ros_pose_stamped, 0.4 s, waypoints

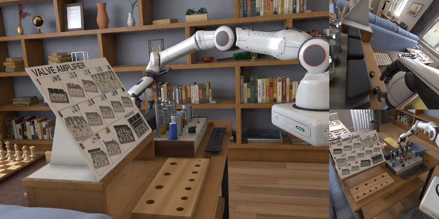R 648 -467 845, -5 10 -99, 89 45 0, 35, tips 21 39 176, 34 95 177, 9 95 178, -14 57 94, -30 55 84. Base. Camera 700 1028 1178, -10 -98 -20, -99 12 -6
pose: {position: {x: 0.6484, y: -0.4668, z: 0.8455}, orientation: {x: -0.524, y: -0.850, z: -0.030, w: 0.048}}
gripper: {position: 0.0348}
thumb: {thumb_x: 0.0207, thumb_y: 0.0386, thumb_z: 0.1761}
index: {index_x: 0.0341, index_y: 0.0945, index_z: 0.1775}
middle: {middle_x: 0.0091, middle_y: 0.0949, middle_z: 0.1777}
ring: {ring_x: -0.0140, ring_y: 0.0568, ring_z: 0.0938}
little: {little_x: -0.0304, little_y: 0.0552, little_z: 0.0843}
base: {forward: 0.0000, left: 0.0000, turn_left: 0.000}

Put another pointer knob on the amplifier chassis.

pose: {position: {x: 0.6467, y: -0.4644, z: 0.8056}, orientation: {x: -0.525, y: -0.849, z: -0.028, w: 0.046}}
gripper: {position: 0.0346}
thumb: {thumb_x: 0.0208, thumb_y: 0.0385, thumb_z: 0.1761}
middle: {middle_x: 0.0091, middle_y: 0.0950, middle_z: 0.1776}
ring: {ring_x: -0.0141, ring_y: 0.0567, ring_z: 0.0938}
little: {little_x: -0.0298, little_y: 0.0555, little_z: 0.0838}
